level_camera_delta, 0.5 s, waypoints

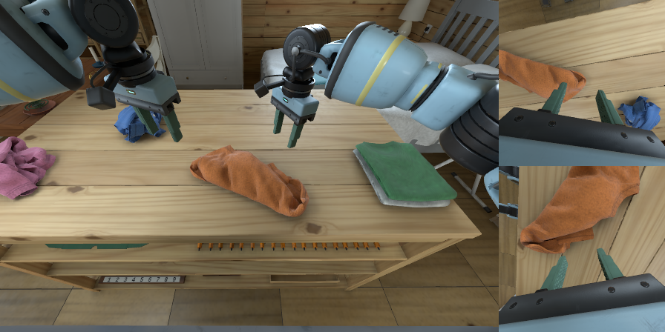R 95 322 400, -7 100 -4, -49 0 87, 56. L -185 254 331, 2 100 7, -92 -1 38, 55. Base. Head 0 48. Camera 1284, 0 74 67, 100 0 0

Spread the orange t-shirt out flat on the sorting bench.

R480570513505498491496 L533639592492562504497 B500500500
